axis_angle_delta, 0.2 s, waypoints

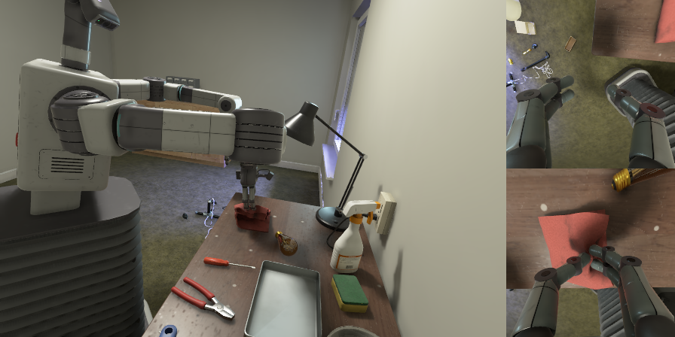R 544 -191 840, 10 -9 -99, -68 -73 0, 0, tips 0 -9 144, 12 6 146, -12 7 146. L 608 99 913, 4 -5 -100, -68 -73 1, 49, tips 0 34 145, 12 -32 147, -12 -32 147. Camera 49 -885 1297, 54 77 -35, 83 -54 9

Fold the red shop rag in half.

right position: 0.0 0.0 -0.2; rotation: 0.32 0.95 0.06 0.3; thumb: 0.0 2.5 -1.5; index: 0.0 -2.2 -1.2; middle: 0.0 -2.0 -1.1
left position: 0.0 0.0 0.0; gripper: 4.9; thumb: 0.0 0.0 0.0; index: 0.0 0.0 0.0; middle: 0.0 0.0 0.0
